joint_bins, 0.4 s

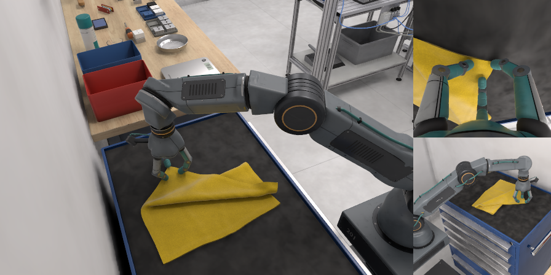R joints 33 51 48 -29 97 83, 599 -355 977, 0 0 -100, -82 -57 0, 36, tips 0 -26 147, 23 13 147, -22 13 146. Torso joints 460. Camera 701 268 1680, -24 -69 -69, -92 38 -6

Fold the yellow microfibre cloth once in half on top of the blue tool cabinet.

126 125 135 130 123 132 46 128 132 128 125 126 128 132 126 127 128
